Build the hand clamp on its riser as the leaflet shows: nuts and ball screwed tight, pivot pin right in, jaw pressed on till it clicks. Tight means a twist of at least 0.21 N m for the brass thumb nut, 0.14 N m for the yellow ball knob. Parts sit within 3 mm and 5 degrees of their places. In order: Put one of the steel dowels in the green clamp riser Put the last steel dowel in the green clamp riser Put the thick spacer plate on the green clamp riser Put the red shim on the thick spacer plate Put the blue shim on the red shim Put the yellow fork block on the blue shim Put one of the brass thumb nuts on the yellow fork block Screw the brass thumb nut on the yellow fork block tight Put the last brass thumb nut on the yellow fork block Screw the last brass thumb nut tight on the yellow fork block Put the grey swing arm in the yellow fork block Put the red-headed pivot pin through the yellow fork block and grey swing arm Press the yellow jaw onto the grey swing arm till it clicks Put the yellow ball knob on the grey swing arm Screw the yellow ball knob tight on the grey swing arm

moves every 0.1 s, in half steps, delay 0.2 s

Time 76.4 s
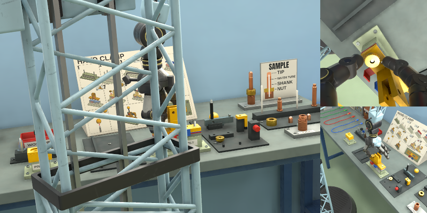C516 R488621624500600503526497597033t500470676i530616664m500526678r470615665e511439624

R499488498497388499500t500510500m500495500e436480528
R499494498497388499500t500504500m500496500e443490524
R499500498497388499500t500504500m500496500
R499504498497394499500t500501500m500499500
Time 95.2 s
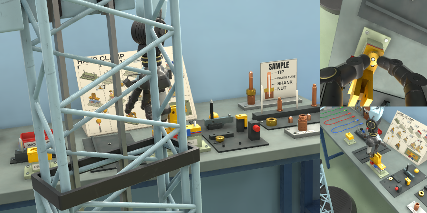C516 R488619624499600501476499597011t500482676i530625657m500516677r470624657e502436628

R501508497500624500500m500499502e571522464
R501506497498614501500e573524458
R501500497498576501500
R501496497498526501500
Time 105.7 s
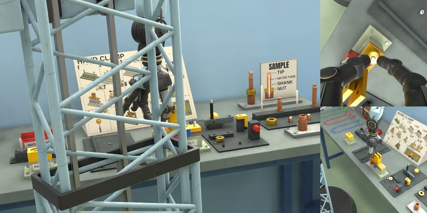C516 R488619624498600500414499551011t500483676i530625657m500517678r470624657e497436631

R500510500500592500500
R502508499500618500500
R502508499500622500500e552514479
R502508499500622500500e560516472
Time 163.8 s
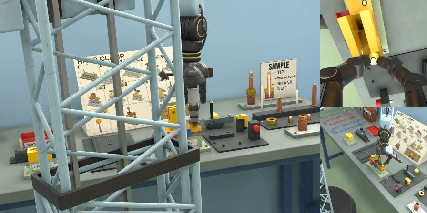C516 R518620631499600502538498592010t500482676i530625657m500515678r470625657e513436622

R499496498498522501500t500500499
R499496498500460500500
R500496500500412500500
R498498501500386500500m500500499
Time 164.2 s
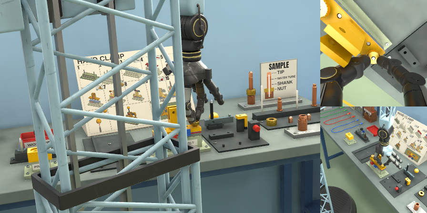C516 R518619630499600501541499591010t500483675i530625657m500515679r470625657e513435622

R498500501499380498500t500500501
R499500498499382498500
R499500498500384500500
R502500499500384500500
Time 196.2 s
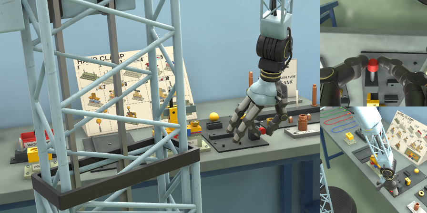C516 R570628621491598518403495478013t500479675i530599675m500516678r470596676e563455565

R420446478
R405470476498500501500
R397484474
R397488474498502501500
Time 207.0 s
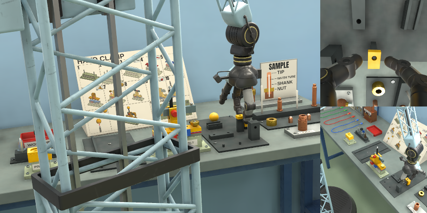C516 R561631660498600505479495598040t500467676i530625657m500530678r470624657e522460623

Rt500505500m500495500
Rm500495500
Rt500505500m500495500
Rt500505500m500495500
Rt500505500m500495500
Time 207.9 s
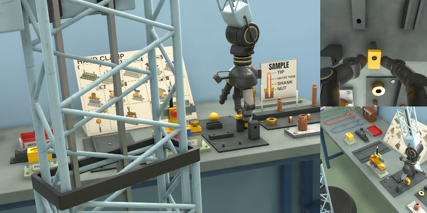C516 R561631660498600505479495598020t500477676i530625657m500520678r470624657e522460623

R500500500t500510496i500497503m500482493r500497503
Rt500520491i500493506m500467484r500493506
R500498500t500528486i500493506m500457476
R500492500i500492506m500459476r500492506
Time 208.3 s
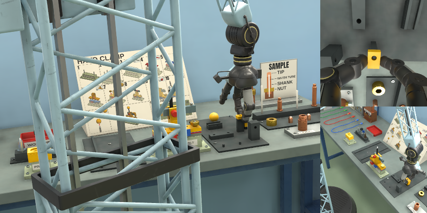C516 R561631660498600505479495598016t500479675i530620661m500518678r470620661e522460623

R500484500i500492506m500458477r500492506
R500478500i500492506m500458476r500492506
R500476500i500492505r500492505
R499484498i500492505r500492505
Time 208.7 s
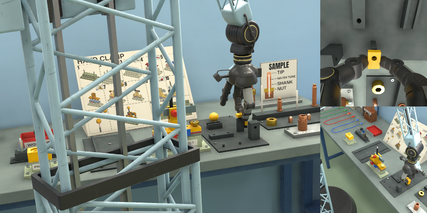C516 R561628660498600505479495598015t500480675i530611668m500518678r470611668e522458623

R499492498i500492505r500492505
Ri500492505r500492505
hold
hold
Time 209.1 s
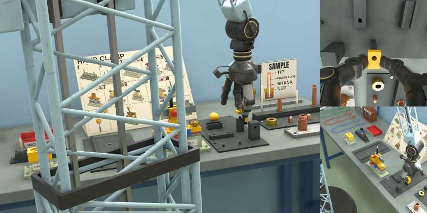C516 R561627660498600505479495598015t500480675i530603673m500518678r470603673e522456622

R500468500
R497436499
R486414492
R467418477
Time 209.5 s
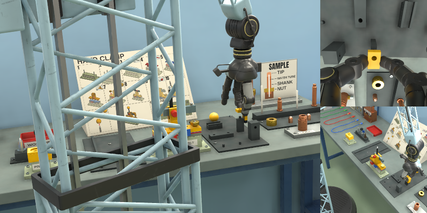C516 R561619660498600505479495598015t500480675i530599675m500518678r470599675e521450621

R445438462500500500500e472420490
R427462449e474432489
R416478441499502498500
R415480439
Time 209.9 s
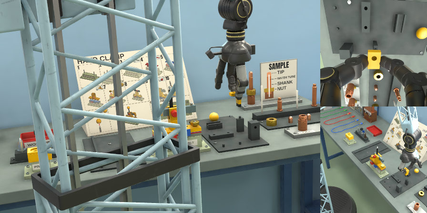C516 R551608653498600506479494598015t500480675i530599675m500518678r470599675e516434619

R415478439502500499500
R416478437
R417478438500500500500
R418480442500502500500
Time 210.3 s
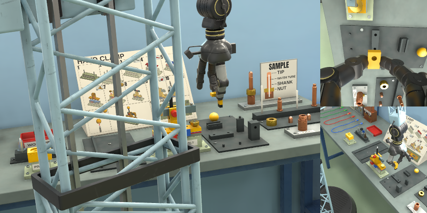C516 R534604641500600507479493598015t500480675i530599675m500518678r470599675e514424614

R430496451
R451508465
R475512479
hold
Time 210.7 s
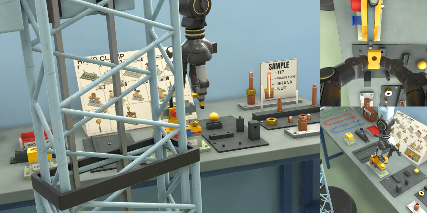C516 R520603631500600507480493598015t500480675i530599675m500518678r470599675e514420612

hold
hold
hold
hold
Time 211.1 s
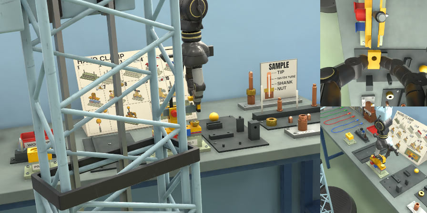C516 R519604630500600507480493598015t500480675i530599675m500518678r470599675e515421612

hold
R498500501
hold
hold
hold
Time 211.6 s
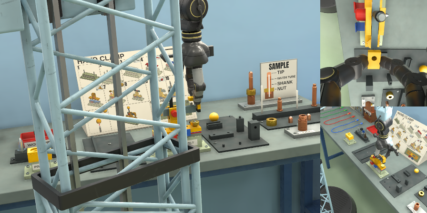C516 R519604630500600507480493598015t500480675i530599675m500518678r470599675e515421612

hold
R497504499500498500500
R493510499
R493510499500498500500
hold
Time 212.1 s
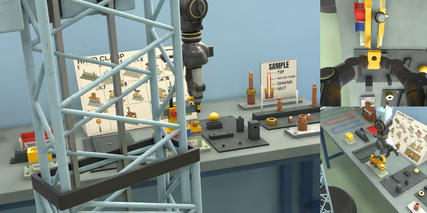C516 R519605630500600507479493598015t500480675i530599675m500518678r470599675e515422613

hold
hold
R500504500
R500508500
R500508500
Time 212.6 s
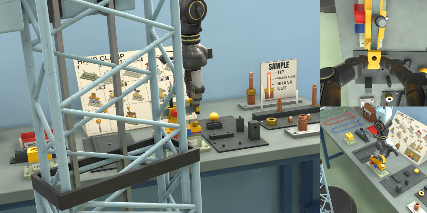C516 R518606630500600507479493598015t500480675i530599675m500518678r470599675e515422613

R500502500500498500500
hold
hold
hold
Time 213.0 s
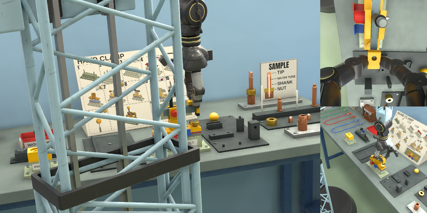C516 R518607631500600507478493597015t500480675i530599675m500518678r470599675e515423613

R499506498
R499510498
R499512498
R499510498
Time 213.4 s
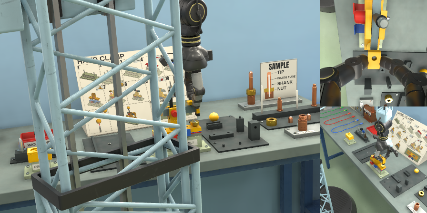C516 R518608630500600507478493597015t500480675i530599675m500518678r470599675e516425614

R498510496
R496510497
R496504497
R496496497
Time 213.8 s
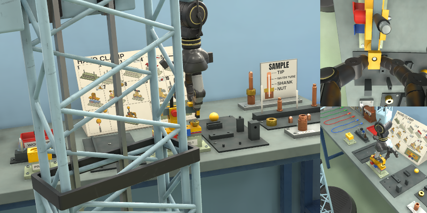C516 R519609630500600507478493597015t500481675i530599675m500518677r470599675e517426614

R497490499
R497486499
hold
R500494500
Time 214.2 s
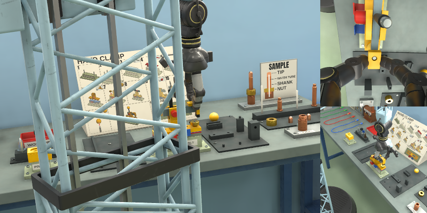C516 R518607630500600507478493597015t500480675i530599675m500518678r470599675e516424613

hold
hold
R500500500
R499504498t500520492m500467484
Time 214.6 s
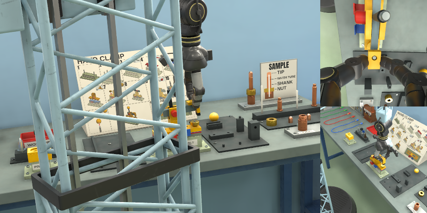C516 R518607630500600507478493597015t500480675i530599675m500518678r470599675e516424613

R499506498t500507498m500488496
R497506499t500499500m500500501
Rm500501500
Rt500500499
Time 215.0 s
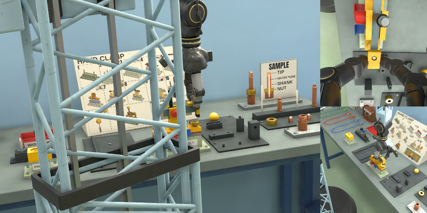C516 R518608630500600507478493597017t500479675i530599675m500519678r470599675e516425613

Rt500500499m500500499
R500500500t500498499m500502499
R500500500t500493500i500508495m500507499r500508495
Rt500487501i500515491m500512500r500514491
Rt500490501i500515490m500509500r500519487
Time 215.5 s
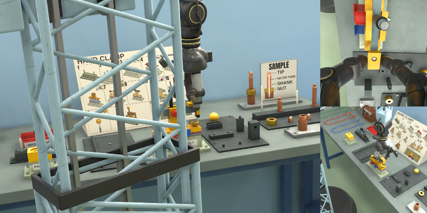C516 R518608630500600507478493597022t500477675i530600675m500522678r470599675e516425614

Rt500494501i500513490r500515489
R500486500i500506495m500501500r500512491
R500452500t500496500i500507494m500504500r500507494
R503434510500492500500t500495500m500505500
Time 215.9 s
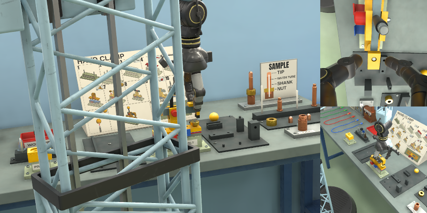C516 R518607630500600507478493597042t500467676i530614666m500532678r470620661e516424613

R513450536499470498500i500505496r500501499
R523488567496446497500i500505496
R531528595495430496500r500503497
R536552604495422496500i500505496r500504496
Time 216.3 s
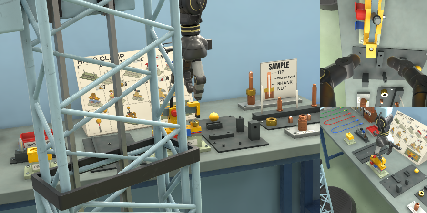C516 R520598634499600507465493594050t500462676i530616665m500536678r470621660e509417613

R534558604498418496500i500505496e497580549
R536556604498416496500i500505496e504582541
R536558604498416496500i500505495e511582533
R535560602498418496500
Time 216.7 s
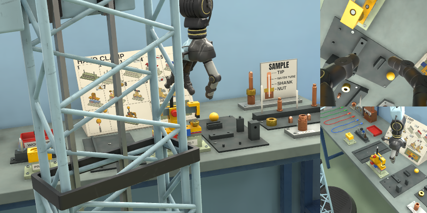C516 R526608655499600503421497562051t500462676i530621661m500536678r470621660e507431623

R535560602499418498500
R534558600499420498500
R533554598499422498500
R529552587499432498500
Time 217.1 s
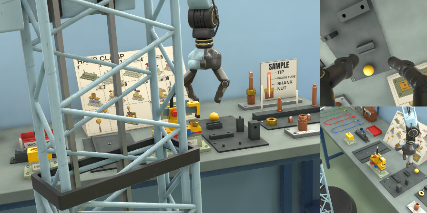C516 R534620676499600500400499507051t500462676i530624657m500536678r470621660e513451627

R523548563502450499500
R513538536502470499500
R504520516
hold
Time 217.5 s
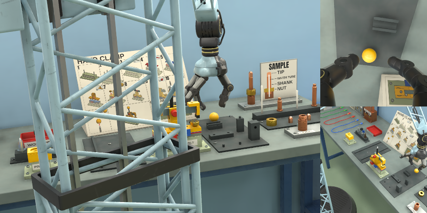C516 R539630691499600498407498464051t500462676i530625657m500536678r470621660e517469628

hold
hold
R501518502
R501538502
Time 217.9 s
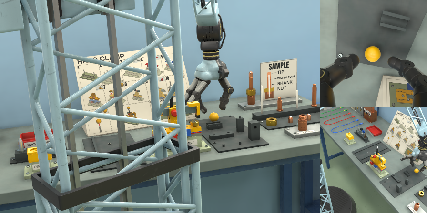C516 R539632692500600498408499462051t500462676i530625657m500536678r470621660e516470629

R500546500
R500538500
R500522500
hold
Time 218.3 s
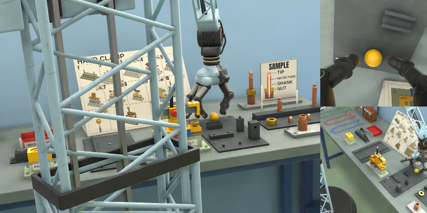C516 R540638693500600498407499462051t500462676i530625657m500536678r470621660e516477629

hold
R500498500t500502500m500499500r500503497
Rt500505500m500496500
hold
Rt500505500m500496500r500504496
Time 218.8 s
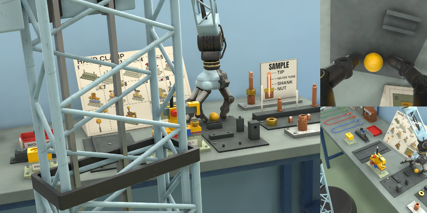C516 R540640693500600498407499462051t500462676i530625657m500536678r470621660e516478629

Rt500505500m500496500
Rt500505500m500496500
Rt500505500m500496500
Rt500505500m500496500
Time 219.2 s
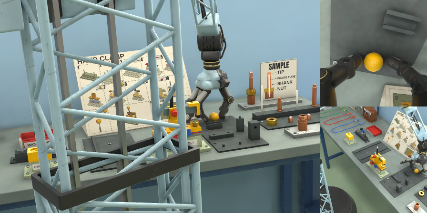C516 R540640693500600498407499462039t500468676i530625657m500531678r470620661e516478629

Rt500505500m500496500
Rt500501500m500496500
R500498500t500501500m500499500
R500492500t500506498i500497503m500492498r500503497
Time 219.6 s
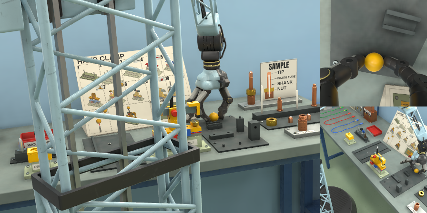C516 R540640693500600498407499462031t500473676i530625657m500527678r470620661e516478629

R500484500t500512496i500494505m500484494r500499501
R498476501t500515495i500493506m500479492r500495504
R497474499i500492506r500493505
R497482499t500514495i500492506m500479493r500493505
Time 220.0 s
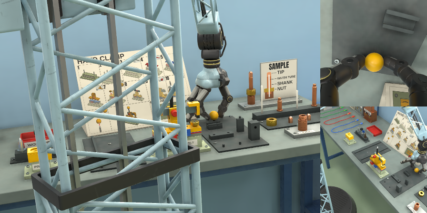C516 R540638693500600499407499462028t500474675i530620661m500526677r470618663e516476629

Ri500492506r500493505
Ri500492505r500492505
Ri500492505
Ri500492505
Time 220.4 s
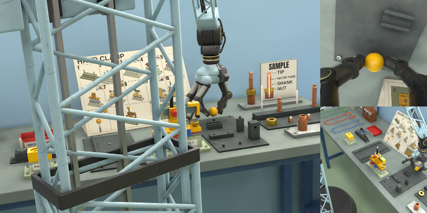C516 R539635693500600499407499462028t500475675i530610668m500526677r470608670e516473629

R499478498i500492505r500495502
R500444500i500492504r500495502
R500406500i500493503r500495502
R498386496i500495502r500494503e495398487
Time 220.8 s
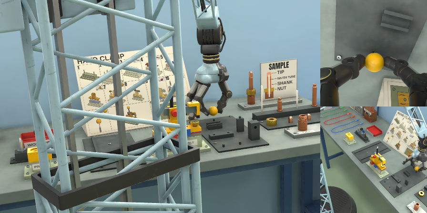C516 R539631693500600499407499462028t500475675i530601674m500526677r470601673e516469628

R494380489500496500500e490388482
R488384477498494501500
R476398456498488501500
R461418432498480501500i500498501r500499500
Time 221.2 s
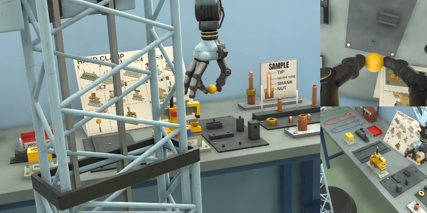C516 R538608691500600499408500460028t500475675i530596675m500526677r470595676e515447625

R450440411498476501500
R443454403498474501500
R439462401498472501500
R439464401498470501500
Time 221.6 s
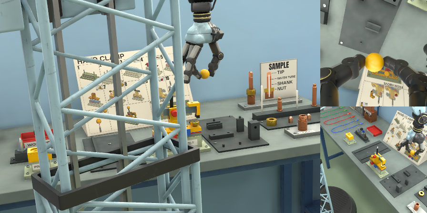C516 R528593673501600500417501445028t500475675i530595676m500526677r470594676e513427617

R441464400496470502500
R442462402496472502500
R442462402498472501500
R441462400498472501500
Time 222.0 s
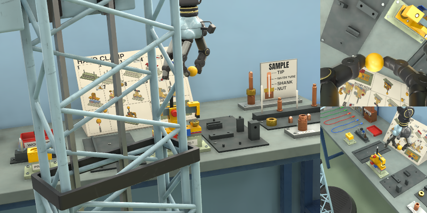C516 R517587655501600499428500430028t500475675i530594676m500526677r470594676e508412610

R438468399498472501500
R438474397498472501500
R448496412498476501500
R464528442498482501500
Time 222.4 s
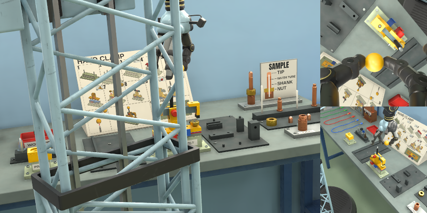C516 R504580632501600500445500416028t500475675i530594676m500526677r470594676e500400605

R482540471
R494526489496496502500
hold
R500498496
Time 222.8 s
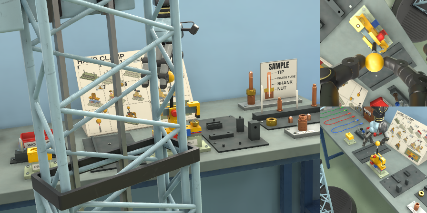C516 R501585627500600499451499413028t500475675i530594676m500526677r470594676e496402610

R499500498
hold
hold
R501506502
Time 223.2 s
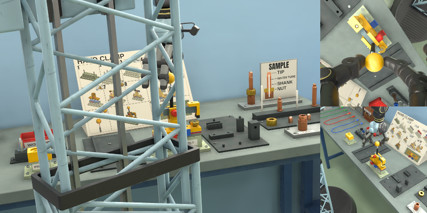C516 R501585627500600498451499413028t500475675i530594676m500526677r470594676e497402610

R503512505498500501500
hold
hold
hold
